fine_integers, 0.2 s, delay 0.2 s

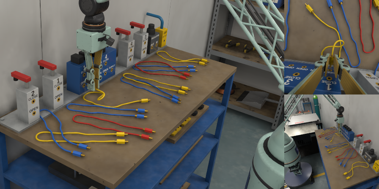R 835 7 69, -2 0 -100, 0 100 0, 15. Base. Camera -28 1145 823, 42 -77 -48, -85 -52 9
83541,701,6896,-70,-31222,58,1526,0,0,0

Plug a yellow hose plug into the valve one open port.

83899,590,6393,51,-31377,-46,32,9,0,-1
